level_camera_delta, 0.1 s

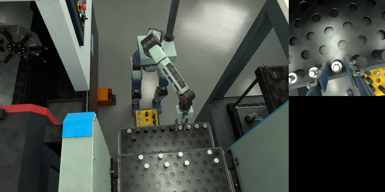R 280 1413 531, 2 97 -26, -100 0 -9, 38. Base. Camera 1723, 3 88 47, 100 -4 0

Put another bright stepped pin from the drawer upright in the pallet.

R500500500500500500476 B500500500
